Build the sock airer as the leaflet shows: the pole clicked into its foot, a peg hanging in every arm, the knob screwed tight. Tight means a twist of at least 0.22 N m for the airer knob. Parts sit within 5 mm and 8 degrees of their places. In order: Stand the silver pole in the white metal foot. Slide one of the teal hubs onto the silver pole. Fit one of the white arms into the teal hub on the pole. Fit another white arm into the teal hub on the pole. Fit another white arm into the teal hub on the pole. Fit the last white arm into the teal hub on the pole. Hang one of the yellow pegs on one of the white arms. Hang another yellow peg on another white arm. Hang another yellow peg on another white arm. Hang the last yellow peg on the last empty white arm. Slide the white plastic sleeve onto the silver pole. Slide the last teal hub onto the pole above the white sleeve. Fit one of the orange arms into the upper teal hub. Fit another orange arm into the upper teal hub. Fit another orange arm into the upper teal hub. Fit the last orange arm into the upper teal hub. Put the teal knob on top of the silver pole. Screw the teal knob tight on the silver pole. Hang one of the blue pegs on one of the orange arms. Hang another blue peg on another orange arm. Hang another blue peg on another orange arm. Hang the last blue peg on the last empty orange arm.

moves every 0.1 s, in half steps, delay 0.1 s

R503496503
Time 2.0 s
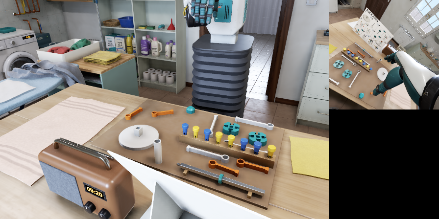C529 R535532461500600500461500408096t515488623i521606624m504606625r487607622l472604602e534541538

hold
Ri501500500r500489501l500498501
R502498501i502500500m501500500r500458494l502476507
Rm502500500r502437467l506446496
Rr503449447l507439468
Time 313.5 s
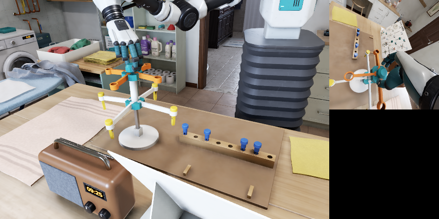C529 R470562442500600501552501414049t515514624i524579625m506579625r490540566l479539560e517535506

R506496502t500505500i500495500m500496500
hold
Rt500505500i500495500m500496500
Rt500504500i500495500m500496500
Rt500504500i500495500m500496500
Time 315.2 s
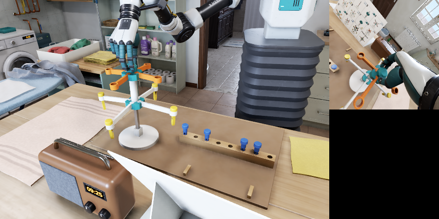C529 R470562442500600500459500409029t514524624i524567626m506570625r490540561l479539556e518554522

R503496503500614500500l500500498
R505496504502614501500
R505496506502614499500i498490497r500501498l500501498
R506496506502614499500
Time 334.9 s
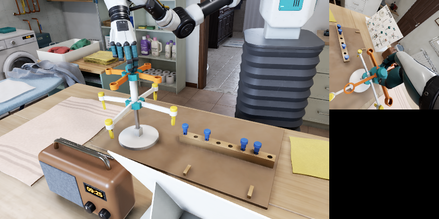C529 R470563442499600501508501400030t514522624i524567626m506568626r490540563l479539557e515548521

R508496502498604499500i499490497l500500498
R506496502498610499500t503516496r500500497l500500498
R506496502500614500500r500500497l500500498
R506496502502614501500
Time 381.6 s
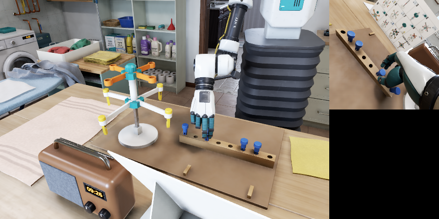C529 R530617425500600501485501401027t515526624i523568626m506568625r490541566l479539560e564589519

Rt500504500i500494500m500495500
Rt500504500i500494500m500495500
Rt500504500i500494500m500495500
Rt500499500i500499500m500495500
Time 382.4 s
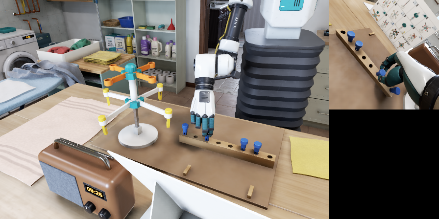C529 R530617425500600500485501401017t515528625i524560626m506560626r490541566l479539560e564589519

Rt501512497i499494498m500497498
R504494501i499493498m500496499r500500497l501501497
R504478501r500500497
R504458501t502512497l500500498
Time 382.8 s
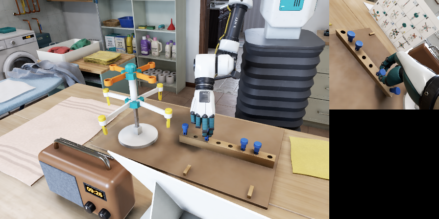C529 R530617425500600501485501401015t514530624i524560626m506561625r490540562l479540556e564589519

R500442500i498492498r500500497l500500498
R498430501500502500500
R488410507500504500500m500495498r500501497l500501498
R476390511499504502500
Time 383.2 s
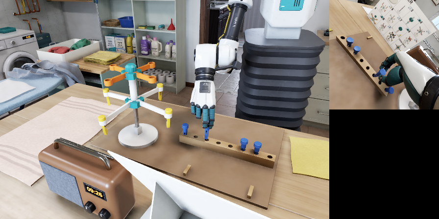C529 R530605426500600500484500401015t515530625i524560626m506560625r491540559l479540554e561586516

R459380517499506502500r499501498l500501498
R448378520500506500500t502514497i499491497r499501498
R439378528500508500500t502514496
R433382534500508500500r500501499l500501499
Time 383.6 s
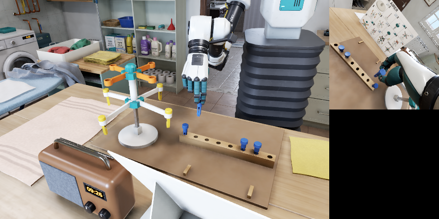C529 R520581429500600500480500402015t515530625i524560626m506560625r490542557l478541552e545578513

R423390541500508500500r500501499
R413398547500508500500
R404402548499508502500
R399408549499510502500
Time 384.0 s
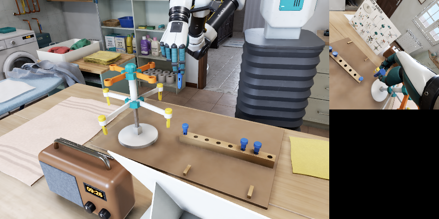C529 R503560438499600500474500403015t515530625i525560626m506560625r490543556l478542551e523561520

R397414548500510500500
R394420547500508500500
R389432548499508502500t503514496i497490496
R387448549498508501500
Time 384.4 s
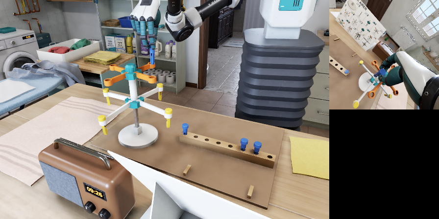C529 R481543448499600500468500405015t515530625i525560626m506560625r490543556l478542551e511544528

R384470550498508501500
R387488549499506502500
R414520541499504502500
R447544530
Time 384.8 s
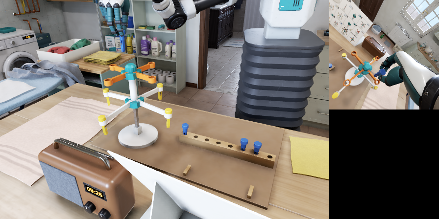C529 R457539458499600499463499407015t515530625i524560626m506560625r490543556l478542551e507536532

R476550518501502502500
R493540508
R504522501
R506506500
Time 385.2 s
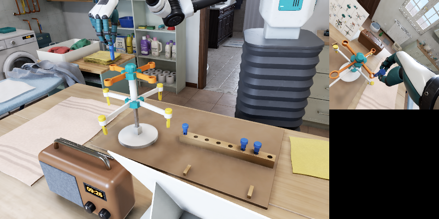C529 R452549461498600500462499407015t515530625i524560626m506560625r490543556l478542551e507537539

hold
hold
hold
R499498502498500499500
R498502499496498499500
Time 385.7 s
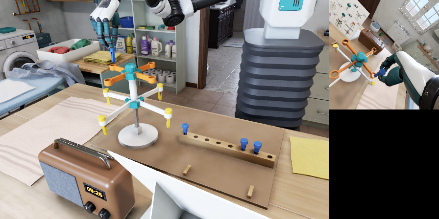C529 R452549461498600499462499407015t515530625i524560626m506560625r490543556l478542551e507537539

R494504498495496496500
R494504498495496496500
R496506499
R502508501
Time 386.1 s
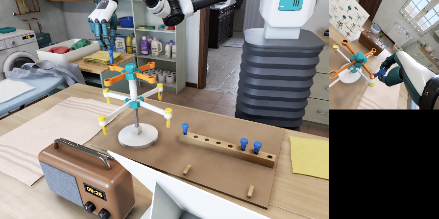C529 R450550460500600496464496407015t515530625i524560626m506560625r490543556l478542551e507537539

R504508499
R504508499501500502500
R504512499503500503500
R502496501500500500500
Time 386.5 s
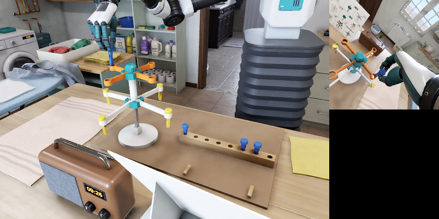C529 R450552460499600496464496407015t516530625i524560626m506560625r490543556l478542551e507537539

R500494500500500500500
hold
hold
hold
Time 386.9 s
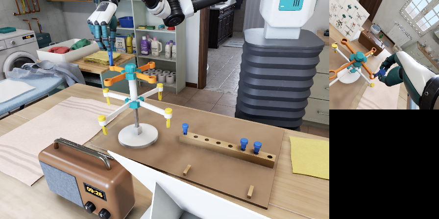C529 R450552460499600497465496407015t516530625i524560626m506560625r490543556l478542551e507537539

hold
R504490501502500501500
R504484501
hold
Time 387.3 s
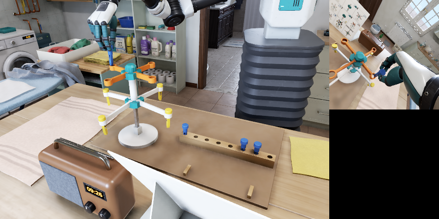C529 R450551460499600497464497407015t516530625i524560626m506560625r490543556l478542551e507537537

hold
hold
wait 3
R506496502
hold
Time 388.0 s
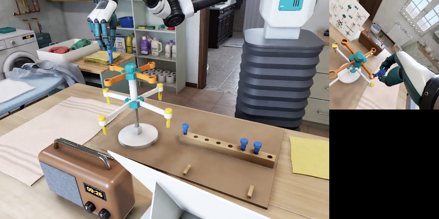C529 R450550460499600498465497407015t516530625i524560626m506560625r490543556l478542551e507537538

hold
Rt501515496m500497499
hold
R504496499503500503500
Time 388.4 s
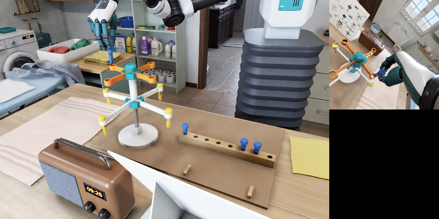C529 R450550460499600498465497407015t515530625i524560626m506560625r490543556l478542551e507537538

R507496496508500509500
R511498493511500512500
R513498491513500512500
R512498493513500512500
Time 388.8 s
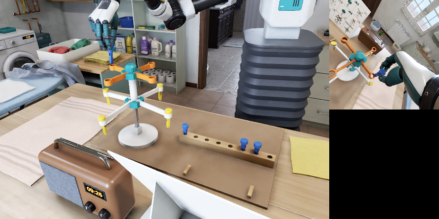C529 R451550459492600504465501407015t515530625i524560626m506560625r490543556l478542551e508540533

R514498494513500512500
R511500497511500512500
R507504498
R504508501
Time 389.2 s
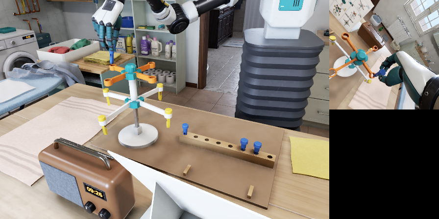C529 R453551458485598511464505407015t515530625i524560626m506560625r490543556l478542551e510543528

R506506502
R508500500
R506498500497500495500
R504498501492500491500
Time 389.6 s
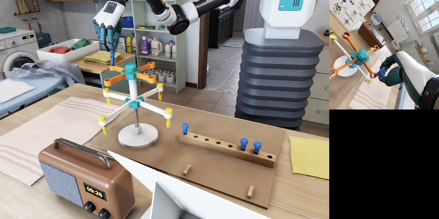C529 R453552458486598511464505407015t515530625i524560626m506560625r490543556l478542551e510543529

R498498506489500488500
R493500508488500486500
R492500512488500486500
R495502511489500488500
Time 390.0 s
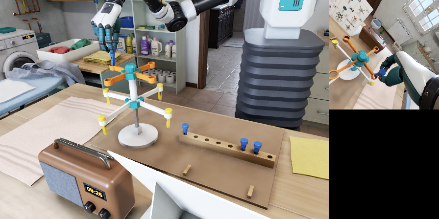C529 R452553459495600503465501406015t515530625i524560626m506560625r490543556l478542551e508540534

R495502509490500491500
R496504507492500493500t503514496
R499504504497500497500
R503506503501500502500
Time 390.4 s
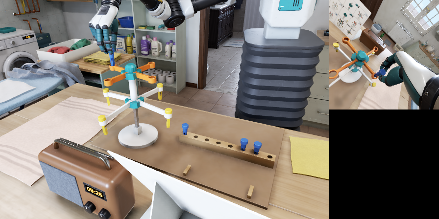C529 R451554460500600498465498406015t515530625i524560626m506560625r490543556l478542551e507538539

R504508499505500506500
R504508501506500506500
R504508499505500506500
R504506501505500506500
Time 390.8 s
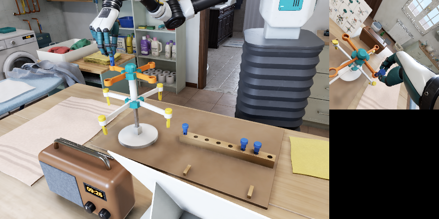C529 R451557460496600501465500406015t515530625i524560626m506560625r490543556l478542551e508540538

R504508501
R504508501503500503500
R504510501
R504510501503500503500
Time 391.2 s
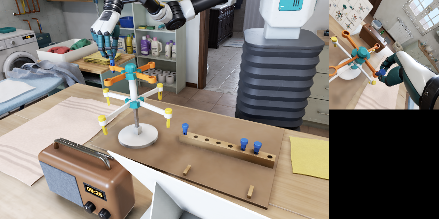C529 R451559460494600504465501406015t515530625i524560626m506560625r490543556l478542551e508541538

R504508501
R504506499501500502500
R504504501
R504504501498500499500
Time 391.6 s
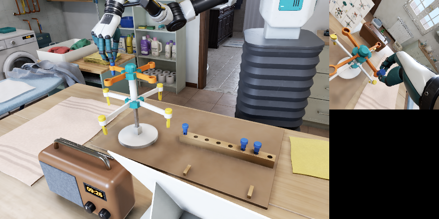C529 R451561460493600505465502406015t515530625i524560626m506560625r490543556l478542551e509542538

R504502501495500496500
R501500502492500491500
R501502504492500491500
R499506504492500491500
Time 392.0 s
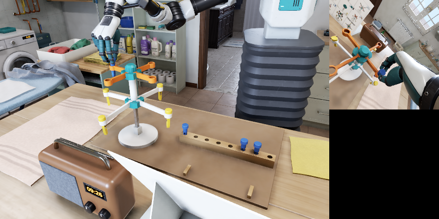C529 R451562460498600500465500406015t515530625i524560626m506560625r490543556l478542551e508541541

R501508504494500494500
R501508502
R503508503
R504506501
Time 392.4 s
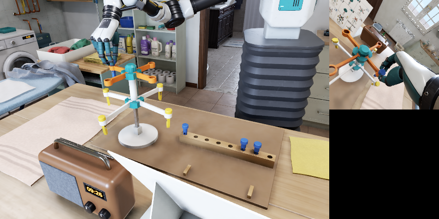C529 R451565460501600498465498406015t515530625i524560626m506560625r490543556l478542551e507540543

R504500501
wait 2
Rt502512497i499491497m499497499
Rt501505499i500496499m500499500
R504494501t500499500i500501500m500501500
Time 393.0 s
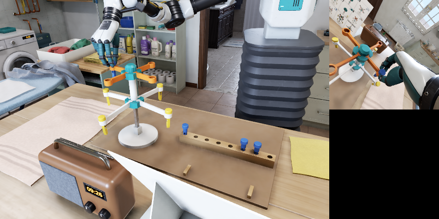C529 R451566460500600498465498406015t515530625i524560626m506560625r490543556l478542551e507540543

Rt500497500i499503500m501503500
Rt500496500i500505500m500505500
Rt500489499i500513499m500513499r500500503l500499503
Rt500493500m500510500r500499503
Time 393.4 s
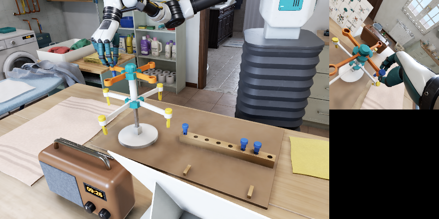C529 R451565460500600498465498406023t515526625i524564626m507564625r490543556l478542551e507540543

Ri499507500r500498507l501498506
Rr500499504l500499503
Rt500501500r500500504l500500503
Rr500500502l500500502
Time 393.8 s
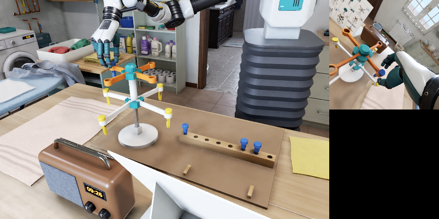C529 R451565460500600498465498406038t515520625i523573626m507573625r490541562l478540556e507540543

Rr500500502
Rr500500502
Rr500500502l501500501
hold
Rr500499501
R504490501l500499501
R502470501501500498500
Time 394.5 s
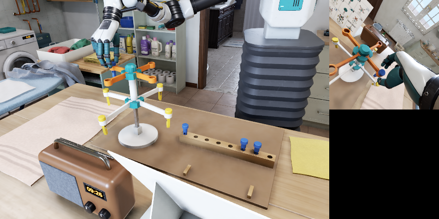C529 R451565460500600498465498406037t515520625i523573626m507573625r490540566l479540559e507540543

R507452496
R520444489499500498500
R543450482499496498500
R576464469501492498500
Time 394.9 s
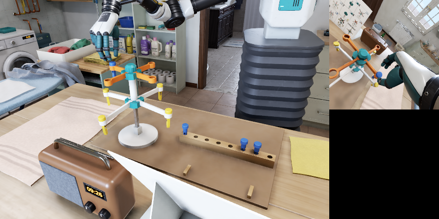C529 R453557459502600497465498406037t515520625i523573626m507573625r490540566l478539560e507539540

R605484459501490496500
R619502453500488494500
R623512447500486494500
R622522443500484494500
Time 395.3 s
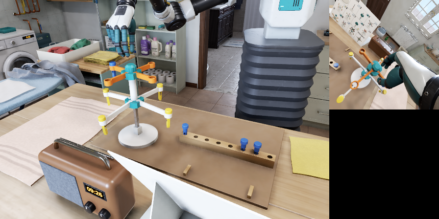C529 R473554450505600498472499404037t515520625i523573626m507573625r490540566l478539560e510545537

R619528440500484492500
R614532443500484492500
R612536442500482492500
R607542445500480494500
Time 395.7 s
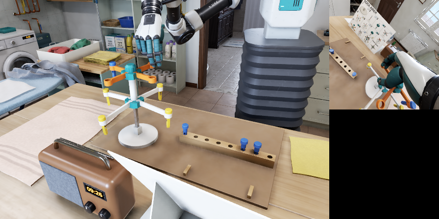C529 R497561438510599498483500401037t515520625i523573626m507573625r490540566l478539560e521559523

R606548447500480492500
R606552449500482492500
R606556447500482492500
R606560449500482494500
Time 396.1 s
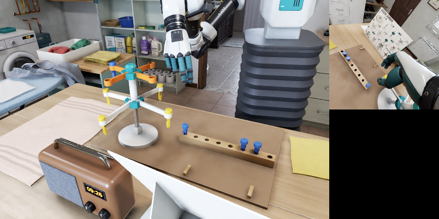C529 R519572426516599500497501400037t515520625i523573626m507573625r490540566l478539560e538570509

R607564451500482494500
R610570454500482494500
R607570457500484494500
R605572457498486493500
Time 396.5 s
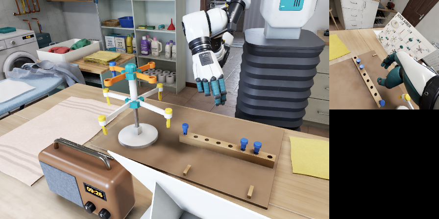C529 R540586416521598503510501400037t515520625i523573626m507573625r490540566l478539560e558577501

R594570460497488495500
R584568465499490498500
R567558472501492498500
R550542480
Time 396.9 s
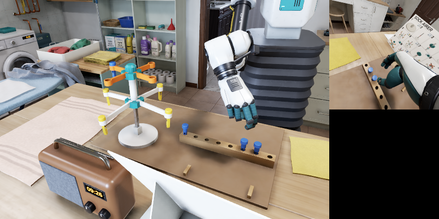C529 R559601407524597505518500402037t515520625i523573626m507573625r490540566l478539560e573579497

R529524486498498499500
R514508494498498499500
R504500501
hold
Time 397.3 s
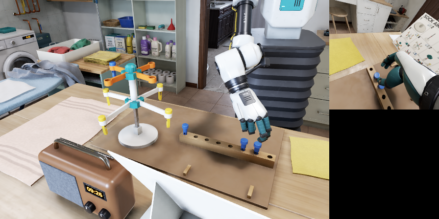C529 R564606405524597505520500402037t515520625i523573626m507573625r490540566l478539560e575579496

hold
R508512502
R511528503499500502500
R513538506
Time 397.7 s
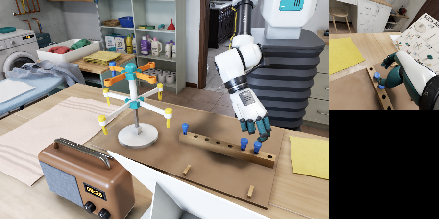C529 R564608405524597505520500402037t515520625i523573626m507573625r490540566l478539560e576580497

R511536505
R508532507
R505526504
R503514503
